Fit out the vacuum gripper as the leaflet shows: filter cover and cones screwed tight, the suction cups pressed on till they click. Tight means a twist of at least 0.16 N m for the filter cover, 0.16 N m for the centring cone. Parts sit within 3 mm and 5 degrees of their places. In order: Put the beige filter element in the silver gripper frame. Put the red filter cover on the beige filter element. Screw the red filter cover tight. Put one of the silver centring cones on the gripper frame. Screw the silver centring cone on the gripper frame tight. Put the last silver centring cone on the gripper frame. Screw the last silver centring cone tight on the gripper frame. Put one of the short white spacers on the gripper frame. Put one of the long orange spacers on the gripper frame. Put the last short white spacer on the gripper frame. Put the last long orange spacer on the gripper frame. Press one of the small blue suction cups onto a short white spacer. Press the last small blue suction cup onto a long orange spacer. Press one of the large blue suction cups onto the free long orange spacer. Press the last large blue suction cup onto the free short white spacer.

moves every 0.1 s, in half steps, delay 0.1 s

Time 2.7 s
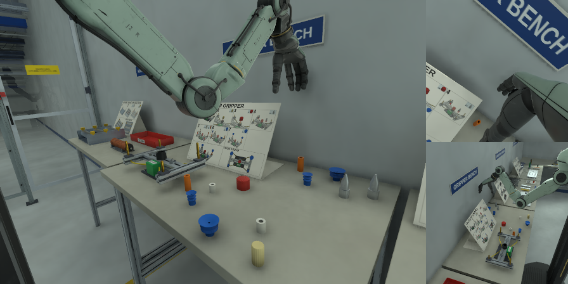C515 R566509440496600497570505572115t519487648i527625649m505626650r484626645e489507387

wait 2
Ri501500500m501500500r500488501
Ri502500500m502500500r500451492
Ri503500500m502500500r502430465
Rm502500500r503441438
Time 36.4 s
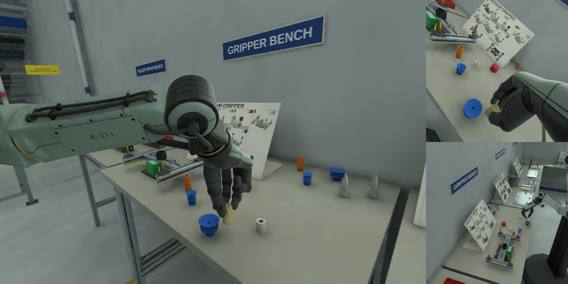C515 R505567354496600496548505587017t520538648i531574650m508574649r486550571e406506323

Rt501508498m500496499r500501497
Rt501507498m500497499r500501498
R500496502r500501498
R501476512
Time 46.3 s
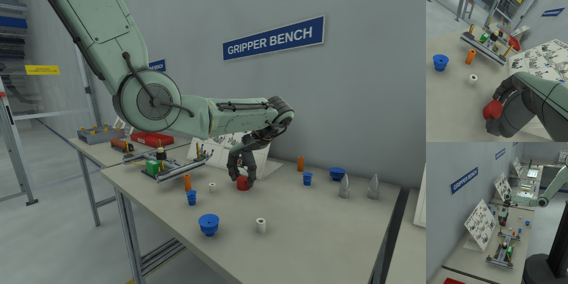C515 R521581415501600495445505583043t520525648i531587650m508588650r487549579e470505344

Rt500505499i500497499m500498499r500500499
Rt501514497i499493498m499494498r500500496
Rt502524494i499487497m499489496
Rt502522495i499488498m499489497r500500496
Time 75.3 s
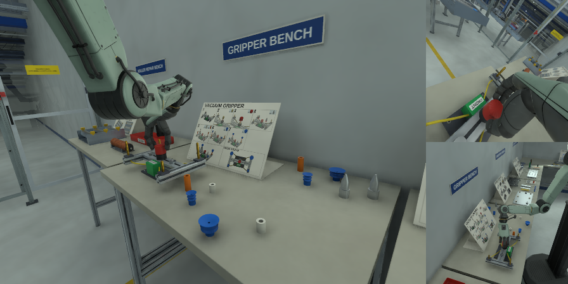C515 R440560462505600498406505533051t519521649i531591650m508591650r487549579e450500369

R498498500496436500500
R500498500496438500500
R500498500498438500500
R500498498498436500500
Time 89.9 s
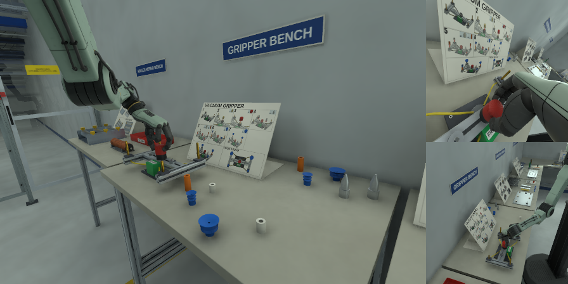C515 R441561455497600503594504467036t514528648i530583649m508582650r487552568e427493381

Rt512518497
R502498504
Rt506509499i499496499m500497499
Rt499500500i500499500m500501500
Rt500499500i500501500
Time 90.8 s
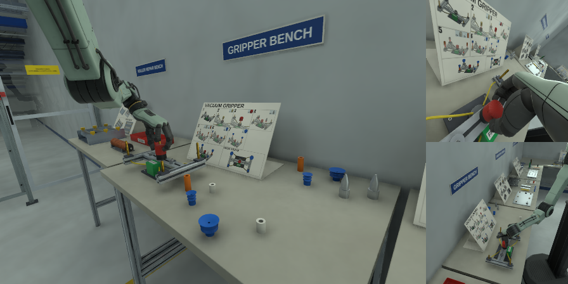C515 R441560456496600503593504465040t513525648i530585650m508584650r487552568e427493382

R500476500500484500500t505492500i500509500m500509500r500498505
R507468487500476500500t506492500m500508500r500497508
R521470468500474500500t504496500i500504500r500497508
R534474451500474500500r500499506
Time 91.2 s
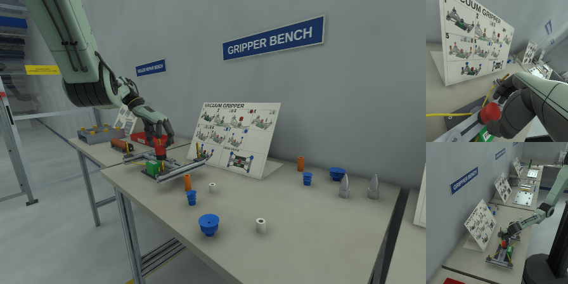C515 R443555454496600502597504477056t518518649i530593650m508593650r487549574e429498374

R546486430500480500500t501501500r500500504
R557498415500484500500
R565504410500486500500
R571504414500488500500
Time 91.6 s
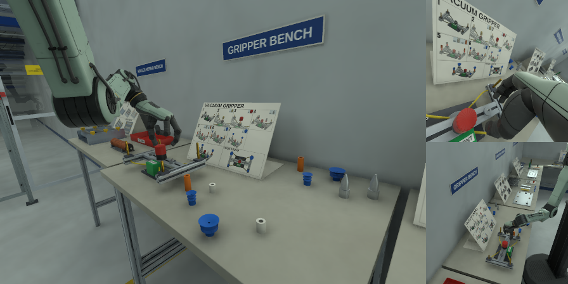C515 R454552439495600502600505492056t519518648i531593650m508593650r487549579e435507353

R578508421498488498500
R585512431498488498500
R587512439500490498500
R588510445500490498500
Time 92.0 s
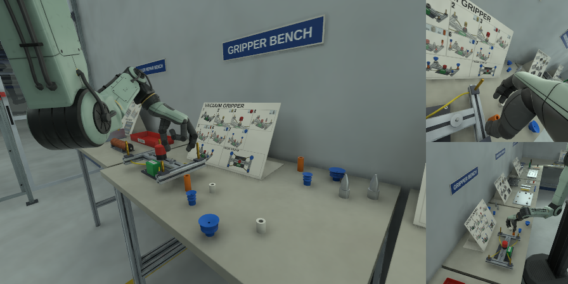C515 R472554422495600501600505501056t519518649i530593650m508593650r487549579e439511334

R594506452500488498500
R599504458500488498500
R599504464500488498500
R600504468500488498500
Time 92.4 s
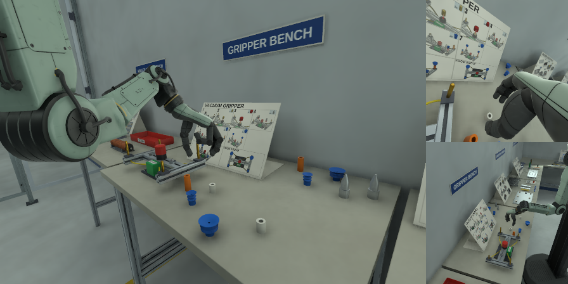C515 R493555412494600500599506511056t519518649i530593650m508593650r487549579e440511325

R604504471502488498500
R606506475502488496500
R607506477500488496500
R607508479500490498500
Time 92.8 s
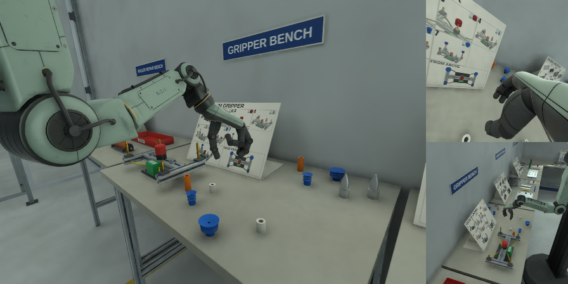C515 R516556406494600500598506521056t520518649i530593650m508593650r487549579e441511327

R607510479500490498500
R607510477502488498500
R608508475502488498500
R606506475500488496500
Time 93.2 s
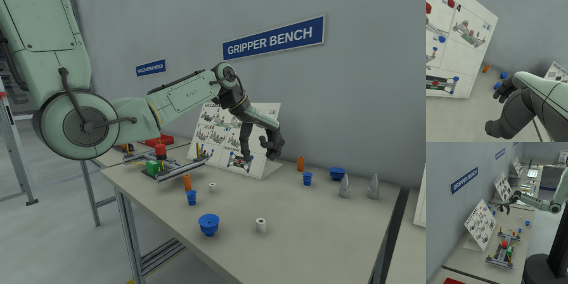C515 R540558401494600500595506529056t520518649i530593650m508593650r487549579e450511333

R606506475500488496500
R606506475500488498500
R604506475500490498500
R603508478502490498500
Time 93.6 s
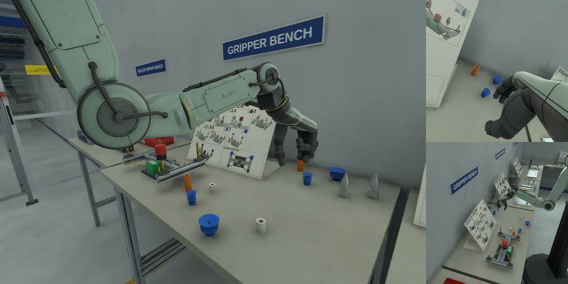C515 R564560395495600499592506538056t520518649i530593650m508593650r487549579e464507338

R603508478502488498500
R601504478500488498500
R591504479500490498500
R573504482502492500500
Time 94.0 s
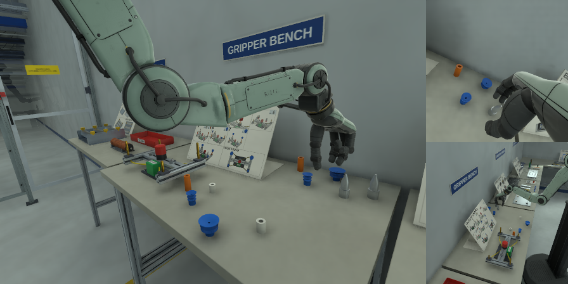C515 R586561390495600498588505546056t520518649i530593650m508593650r487549579e481501341

R541502491
hold
R498500502500500498500
hold
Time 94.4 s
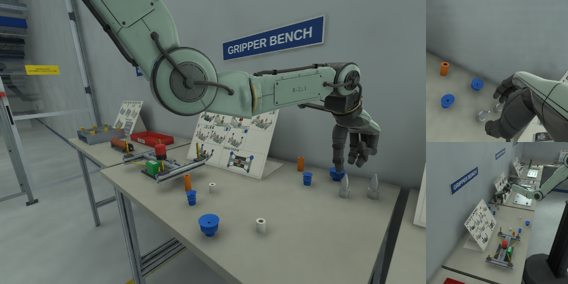C515 R593562388495600499587505549056t520518649i530593650m508593650r487549579e486498341

hold
hold
R504526504t500504500i500497500m500497500
R506550505t500505500i500495500m500495500
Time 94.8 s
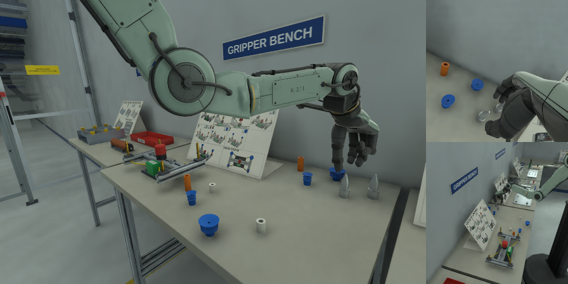C515 R594563388495600499587505549056t520518649i530593650m508593650r487549579e487498341

R506566503t500505500
R504570502t500504500i500499500m500498500
R500564500t501512498i500495499m500494498r500500498
R498548500t500499500i500501500m500499500r500500501
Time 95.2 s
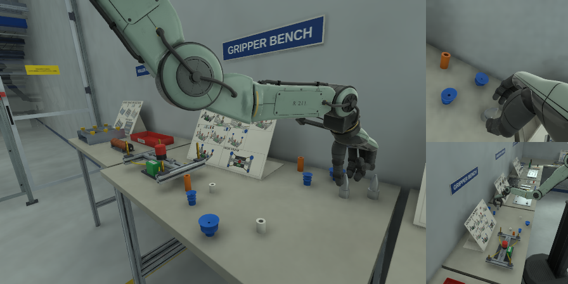C515 R595577389495600499587505549045t520524649i530589650m508588650r487549579e490496343

R496526500t499497500i500500501m500501500r500500501
R498508500
hold
hold
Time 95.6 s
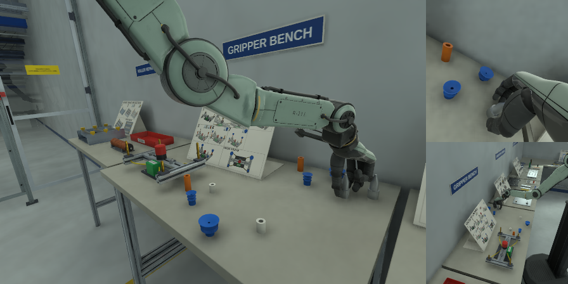C515 R594582389495600499587505549046t519524648i530589650m508588649r487549580e491495343

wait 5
Rt500503500i500495499m500497500
R500500498t500506500i500491499m500494500
Rt500509501i500489500m500491501
Rt500510500i500489500m500490500
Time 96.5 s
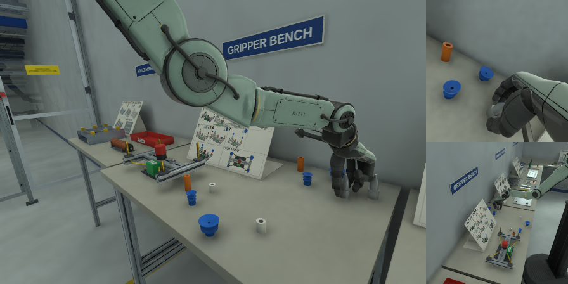C515 R595582389495600499587505549036t519528648i531582650m508584650r487549580e491495343

Rt500510500i500496500m500490500
Rt500498500i500496500m500495500
Rt501502499i500497499m500499499
Rt502512497i499492498m500497498r500500497
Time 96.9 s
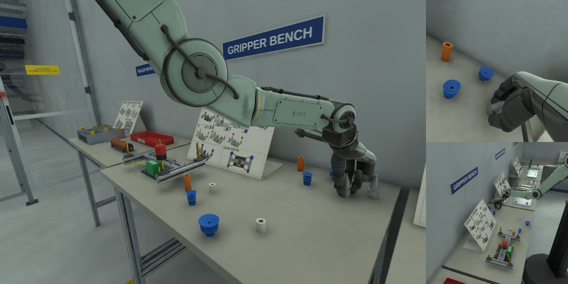C515 R595582389495600499587505549023t519533649i531574650m508574650r487549580e491495343

Rt502522493i498490496m500493496r500500496
Rm500493497
R498488500t502520494i498488496m500492497r500500497
R498468500t502516496i499488497m500493498r500500497
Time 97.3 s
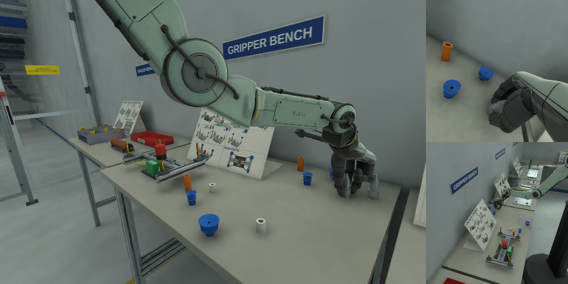C515 R594581389495600499587505549018t519537648i531575650m508573649r487549576e490496343

R500448500t502515496i499489497r500500497
R500432500t502516496i498489497r500500497
R500426502t502520494i498488496m499492496r500501497
R500434502t503522493i498487496m499491496r500501497
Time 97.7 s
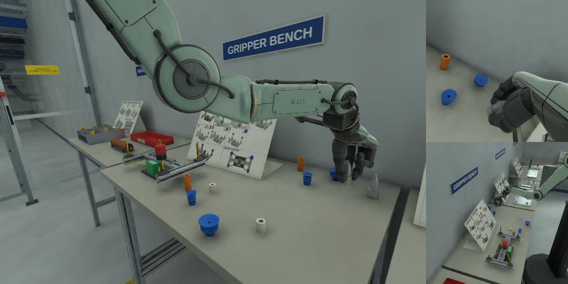C515 R594568389496600499587504549018t519536648i531574650m508573649r487549572e487498341

R500452502t503523493r500501497
R500478502r500501497
Rm500491496
hold
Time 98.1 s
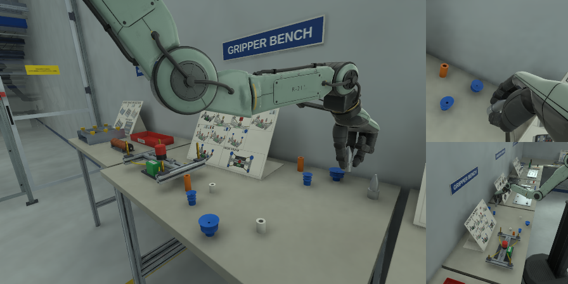C515 R594562389495600499587505549017t519537648i532574650m508572649r487550568e487498342

Rt503521493i497486495r500501499
R488496503500494500500
R467490511500486500500
R443486521500476500500
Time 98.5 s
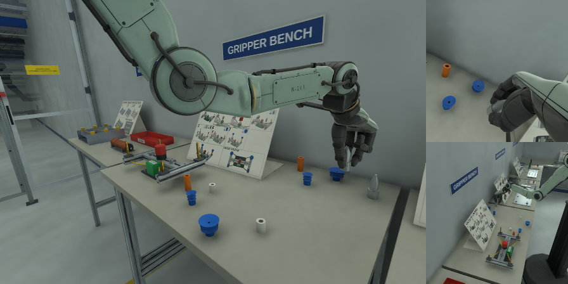C515 R591561390495600499585505553017t519537648i532574650m508572649r487551567e485499341

R424482528500468500500
R414480531500464500500
R412482533500462502500
R415484535500462502500
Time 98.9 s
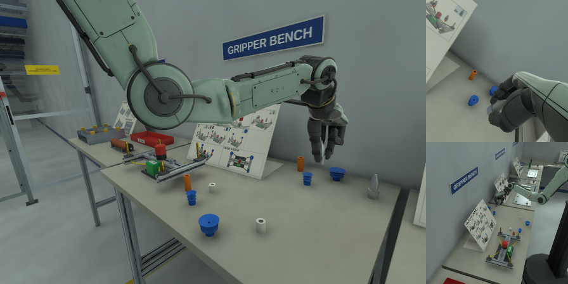C515 R573556398497600497568504573017t519537648i532574650m508572648r487551567e474504339

R415484537500462502500
R413484535500462502500
R412484531500462502500
R412482529500462504500
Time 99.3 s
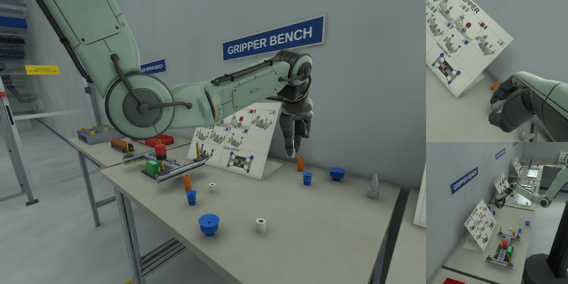C515 R554553406498600496544504590017t519537648i532574650m508572648r487551567e466507338

R412482531500462504500
R414480533500462502500
R413480535500462502500
R413480535500462502500
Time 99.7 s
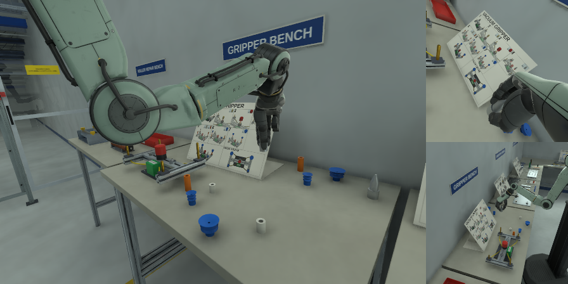C515 R535548414499600496516505599017t519537648i532574650m508572648r487551567e461508338

R413482535500462502500
R415482535500462502500
R415482535498462502500
R415480535500462504500
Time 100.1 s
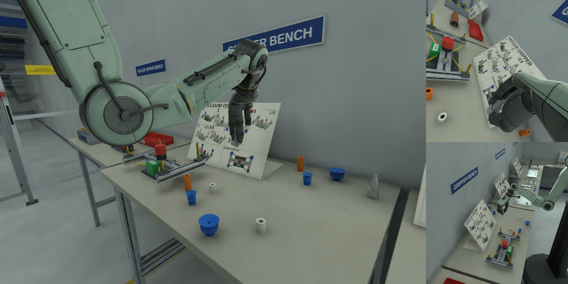C515 R515544422501600495487505599017t519537648i532574650m508572648r487551567e458509339

R414480533500462504500
R414482533500462502500
R412482533500462502500
R410480533500462502500
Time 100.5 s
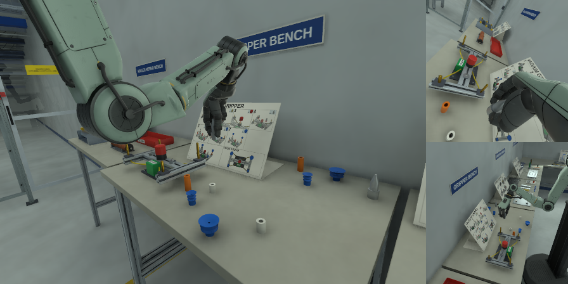C515 R495540430502600495459505591017t519537648i532574650m508572648r487551567e456508342

R411478535500462502500
R411478535500462502500
R413480535500462502500
R420486531500462502500
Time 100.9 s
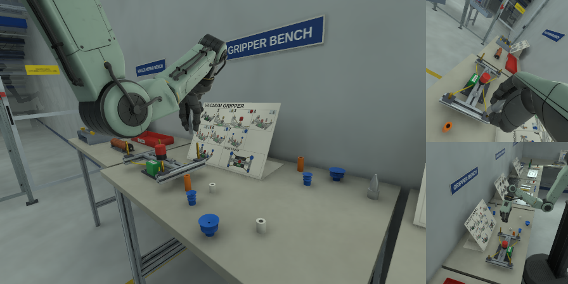C515 R475536438503600495435506575017t519537648i532574650m508572648r487551567e455507349

R434496527500462502500
R448506522500464502500
R459518517500464502500
R469526515500462502500
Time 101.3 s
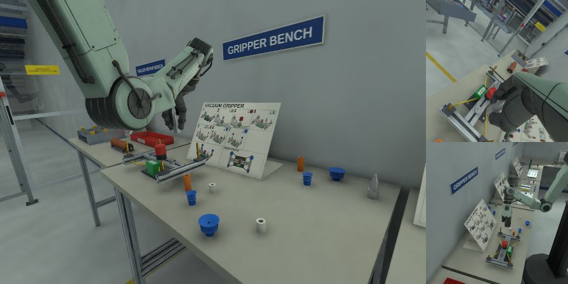C515 R462537443504600496416506554017t519537648i532574650m508572648r487551567e454505355

R473530512500462502500t504520494i496486495m500492497
R479534508500462502500
R484538505500464502500
R488540505500464500500
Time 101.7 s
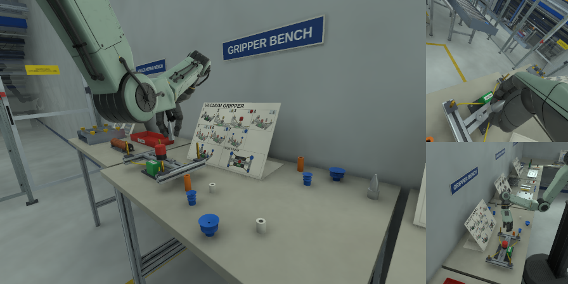C515 R456545445504600497404505527017t520537648i531574650m508572649r487551567e455503362

R490542503500462500500
R494544502500464500500
R496546502500466500500
R496540500500468500500t501520493m500493497
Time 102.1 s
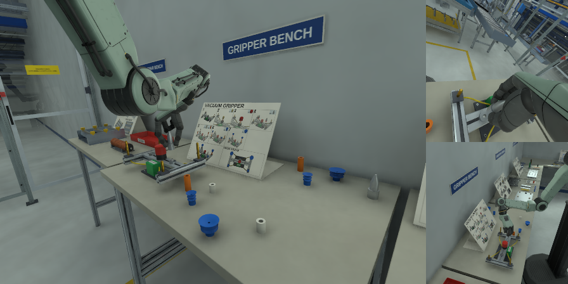C515 R454555446505600499400505499017t521537648i531574650m508572648r487551567e456500368

R498532500500476500500
R500520500500486500500
R500508500500494500500
Rt502522493
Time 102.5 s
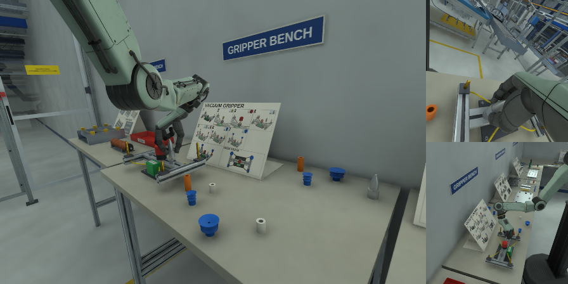C515 R453560445505600499401504486018t520536648i531574650m508572648r487551567e456498372

hold
hold
R500504500
R500510502
R500512502
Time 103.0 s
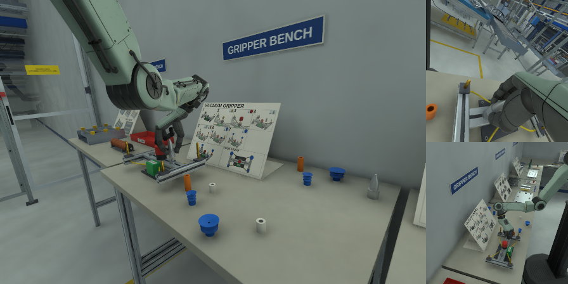C515 R453561445505600499401504486017t520537648i531574650m508572648r487551567e456498372

R500510500
R500510500
R500510500
hold
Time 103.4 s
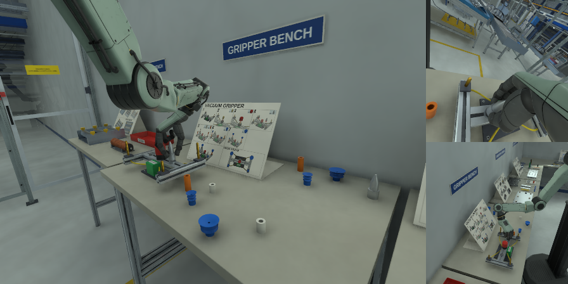C515 R453564446505600499401504486018t520537648i531574650m508572649r487551567e456498372

hold
R500504498500510498500
R500502498500522498500
R500502498502540500500
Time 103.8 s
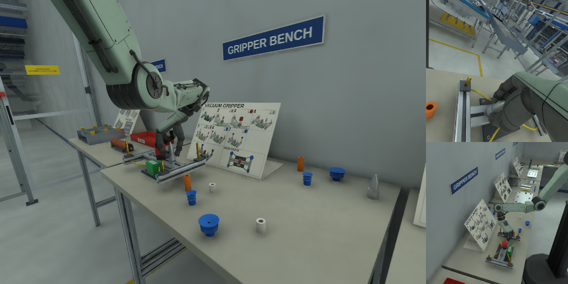C515 R453564446505600499400505492017t519536648i531574650m508572648r487551567e456499370

R500504500502558500500
R500504500500564500500
R500504500500564500500
R500504500500566500500
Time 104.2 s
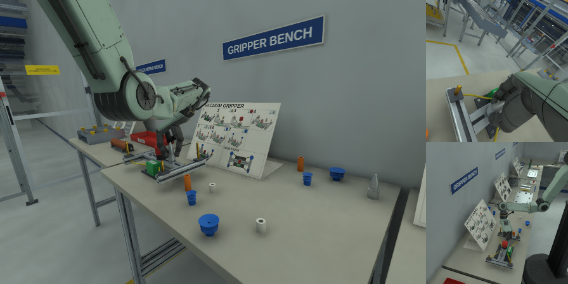C515 R455564446504600496408505539017t519536648i531573650m508572648r487551567e453505357

R500504500502566498500
R500504500502566498500
R500504500502566500500
R500502500500564500500
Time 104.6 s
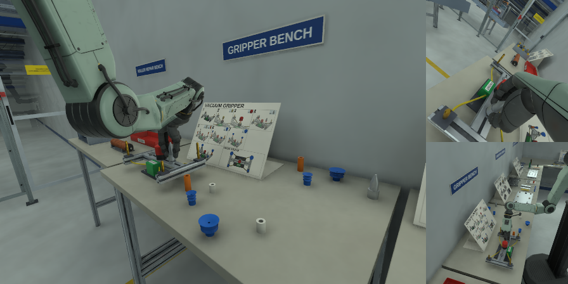C515 R456564446502600495434505575017t519536648i531573650m508572648r487551567e447509343

R500502500500564500500
R500502500502562498500
R502502500502560498500
R502502500502558500500
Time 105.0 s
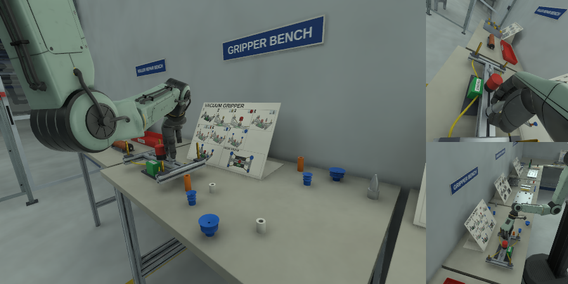C515 R457564445500600495476505597018t519536648i531573650m508572648r487551567e442511333

R500502500500556500500
R500502500500554498500
R500502500500554498500
R500502500500554500500t501522493m500492497
